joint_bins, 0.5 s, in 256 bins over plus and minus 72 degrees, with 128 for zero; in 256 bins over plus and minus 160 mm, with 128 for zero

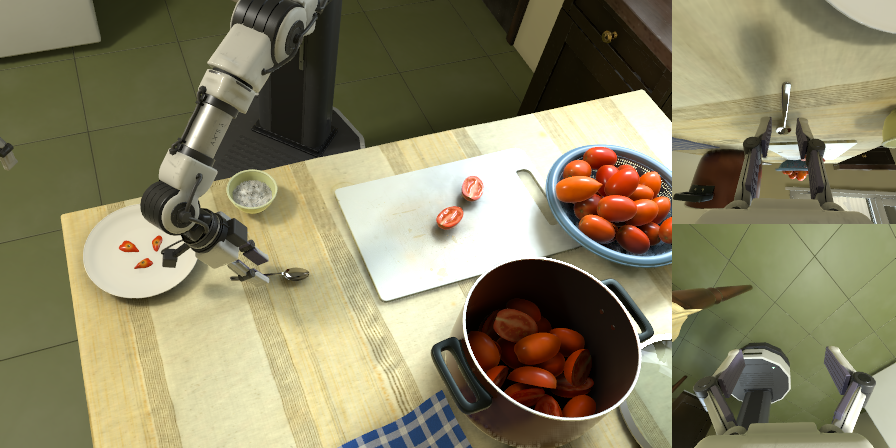R joints 116 0 68 0 -48 0, 679 -249 26, 0 0 -100, 0 -100 0, 96. L joints 105 -3 47 -28 -79 -46, 662 324 34, -29 49 -82, -87 -50 0, 32. Torso joints 543. Camera 1168 637 1001, -55 -20 -81, -43 90 7

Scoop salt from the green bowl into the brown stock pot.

128 128 128 128 128 128 255 128 128 128 128 128 128 85 128
